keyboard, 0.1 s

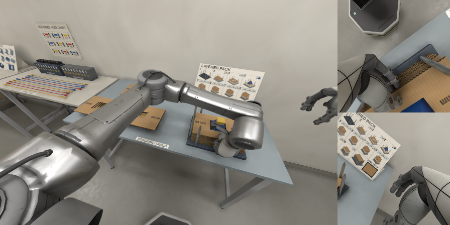R 547 291 319, 1 100 8, 33 -8 94, 56, tips 13 15 134, 26 87 135, 7 87 135, -11 43 71. L 243 461 325, 25 51 83, 15 -86 48, 12, tips 15 -32 134, 26 -60 135, 7 -60 135, -12 -46 61. Base. Head 14 41. Camera 555, 0 66 75, 100 0 0

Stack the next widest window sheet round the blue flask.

L> a2 s4 k1 z22 thumb 0 2 0 index 0 -4 0 middle 0 -3 0 ring 1 0 1
